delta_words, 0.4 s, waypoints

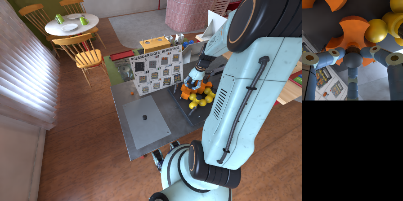R 283 546 473, -1 100 1, -55 0 -84, 30, tips 0 -23 146, 20 12 146, -20 12 146. Base. Camera 1489, 0 85 53, 100 0 0

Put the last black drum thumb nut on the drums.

R down 3 away 1 close 17t500508498i489494496m511494495 B500500500
